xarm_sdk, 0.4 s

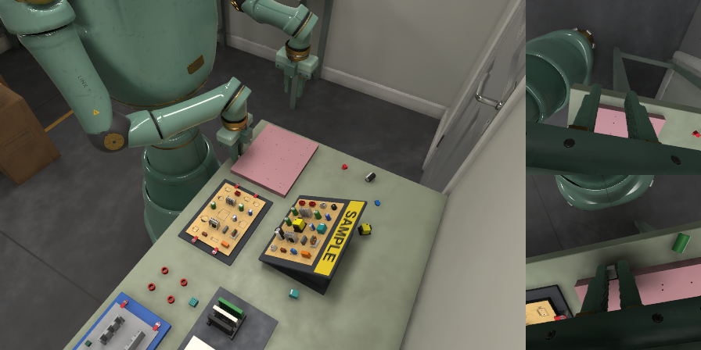R 251 -3 823, 0 0 -100, -2 100 0, 13. L 301 240 907, 0 0 -100, 100 0 0, 30. Base. Camera 650 -555 1585, -30 54 -79, 86 51 1
right.set_servo_cartesian([250.7, -3.4, 822.6, 179.9, -0.1, -179.1])
right.set_gripper_position(102)
left.set_servo_cartesian([301.0, 240.2, 907.0, 179.9, 0.1, 89.9])
left.set_gripper_position(232)
base.move(0.0, 0.0, 0.0)

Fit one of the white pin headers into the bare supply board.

right.set_servo_cartesian([289.7, -11.1, 840.9, 179.8, 0.0, -179.9])
right.set_gripper_position(79)
left.set_servo_cartesian([301.1, 240.2, 907.1, 179.9, 0.1, 89.9])
base.move(0.0, 0.1, 0.0)
